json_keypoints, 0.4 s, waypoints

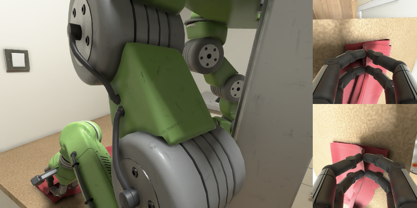R 283 -144 52, 53 -3 -84, -84 6 -54, 0, tips 18 -10 145, 18 5 143, -18 7 144, -18 -8 144. L 386 121 44, 53 -4 -85, 85 -6 53, 0, tips 18 9 145, 18 -6 143, -18 -8 144, -18 7 145. Base. Camera -61 376 466, 43 -86 -28, -88 -47 10
{"right": {"points": [219.0, -139.8, 153.7, 291.6, -144.6, 57.8, 274.8, -143.4, 47.1], "thumb": [18.2, -9.6, 144.8], "index": [18.4, 4.7, 142.7], "middle": [-18.4, 7.4, 143.6], "ring": [-18.4, -8.3, 144.1]}, "left": {"points": [322.3, 126.2, 146.1, 394.2, 120.7, 49.7, 377.3, 121.9, 39.1], "thumb": [18.1, 8.6, 145.2], "index": [18.4, -6.1, 143.1], "middle": [-18.4, -7.7, 144.1], "ring": [-18.4, 7.3, 145.0]}, "base": [0.0, 0.0, 0.000]}

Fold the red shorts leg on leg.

{"right": {"points": [216.4, -139.3, 146.2, 284.5, -143.9, 47.0, 267.1, -142.7, 37.1], "thumb": [18.2, 7.4, 135.8], "index": [18.4, -17.3, 130.5], "middle": [-18.4, -16.6, 129.9], "ring": [-18.4, 17.5, 129.5]}, "left": {"points": [318.1, 126.2, 138.7, 389.2, 120.8, 41.7, 372.2, 122.0, 31.2], "thumb": [18.2, -10.5, 134.9], "index": [18.4, 16.9, 130.2], "middle": [-18.4, 18.4, 129.1], "ring": [-18.4, -19.5, 129.1]}}
